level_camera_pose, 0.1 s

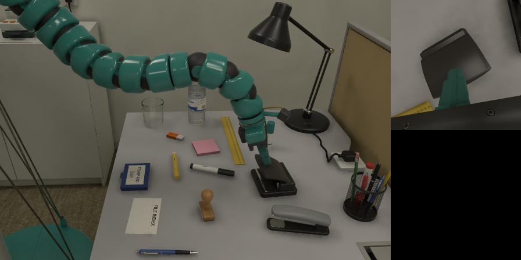R 199 559 780, 37 93 -6, -16 0 -99, 0. Camera 1396, 0 51 86, 100 -1 0
R550640445537593494484500401000

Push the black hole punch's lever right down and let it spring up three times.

R550635445536593494484500401001
